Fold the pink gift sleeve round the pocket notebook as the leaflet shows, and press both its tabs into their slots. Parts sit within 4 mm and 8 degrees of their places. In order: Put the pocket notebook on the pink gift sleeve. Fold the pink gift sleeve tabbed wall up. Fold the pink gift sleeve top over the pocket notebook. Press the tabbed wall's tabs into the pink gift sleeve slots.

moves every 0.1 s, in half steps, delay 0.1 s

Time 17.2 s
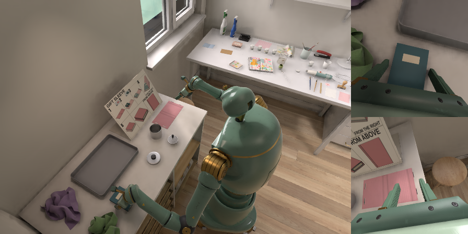C549 R499775543442579520545511588050e594767529 L424792359455586524546500589104e511773321

hold
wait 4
L503498500
hold
hold
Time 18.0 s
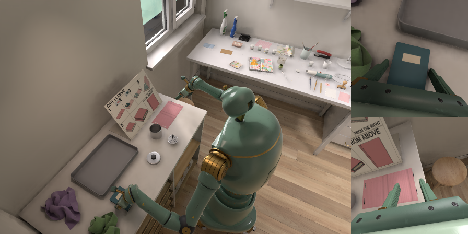C549 R499775543442579520545511588050e594767529 L425793359455587523546500589104e511773321

hold
L500498500500500500472
hold
hold
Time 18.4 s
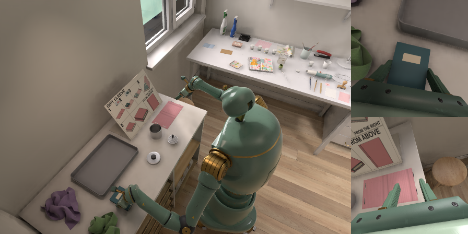C549 R499775543442579520545511588050e594767529 L425793359455587523546500589088e511773321

hold
L501490499
L500474500502500504500
L497454503503500508500
L498438509505500510500
